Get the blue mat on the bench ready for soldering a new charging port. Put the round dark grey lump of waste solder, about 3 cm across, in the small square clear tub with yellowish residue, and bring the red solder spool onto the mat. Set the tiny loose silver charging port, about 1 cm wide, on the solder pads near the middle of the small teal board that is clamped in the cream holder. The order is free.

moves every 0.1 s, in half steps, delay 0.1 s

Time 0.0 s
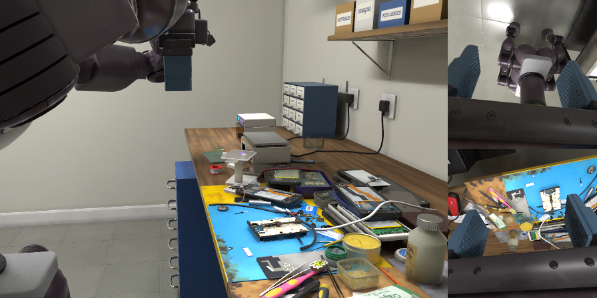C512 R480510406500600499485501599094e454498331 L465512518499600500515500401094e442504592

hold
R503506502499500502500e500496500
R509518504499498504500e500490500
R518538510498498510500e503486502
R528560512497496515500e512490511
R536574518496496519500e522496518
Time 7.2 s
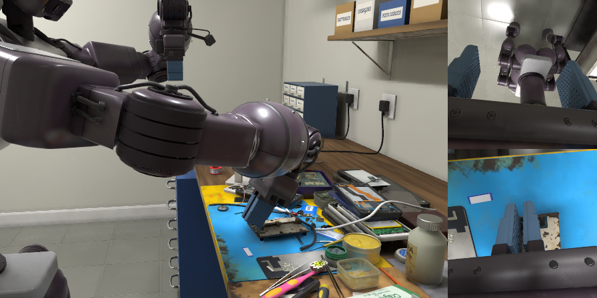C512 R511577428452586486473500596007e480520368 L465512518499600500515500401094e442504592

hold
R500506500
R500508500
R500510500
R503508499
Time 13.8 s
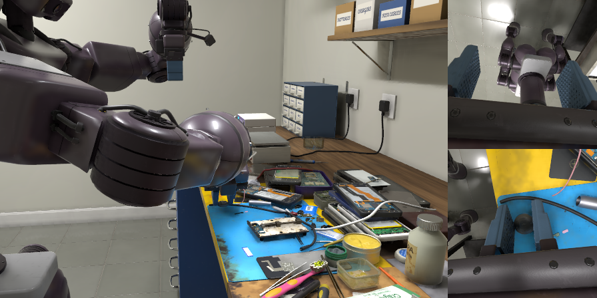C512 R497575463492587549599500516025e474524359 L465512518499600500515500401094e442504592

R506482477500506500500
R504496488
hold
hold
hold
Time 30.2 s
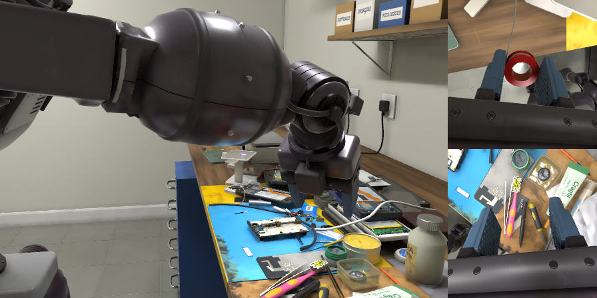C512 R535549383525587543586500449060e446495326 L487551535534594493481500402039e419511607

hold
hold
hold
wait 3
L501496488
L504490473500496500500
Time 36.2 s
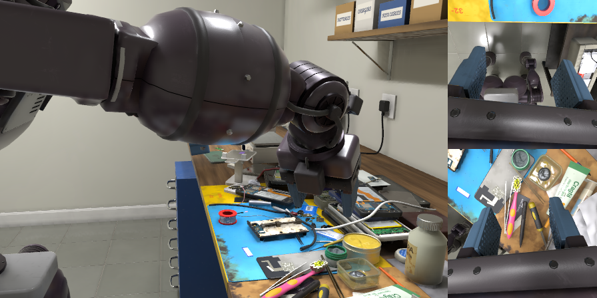C512 R535550383525587543586501449060e446495326 L487546455514599500499500400080e470514540

hold
hold
hold
hold
hold
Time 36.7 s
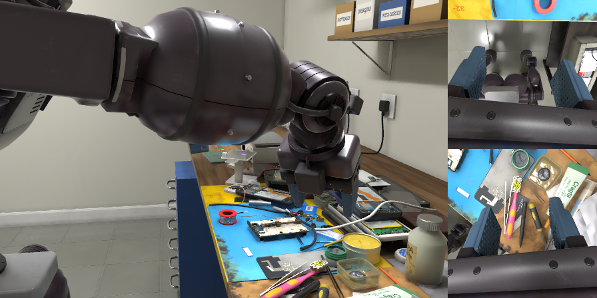C512 R535549383525587543586500449060e446495326 L487546455514599500499500400080e470514540

hold
hold
hold
hold
hold
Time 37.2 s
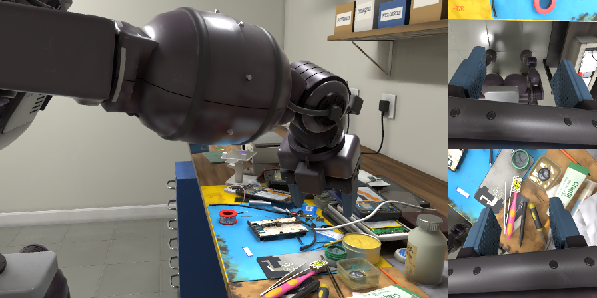C512 R535549383525587543586500449060e446495326 L487546455514599500499500400080e470514540

done
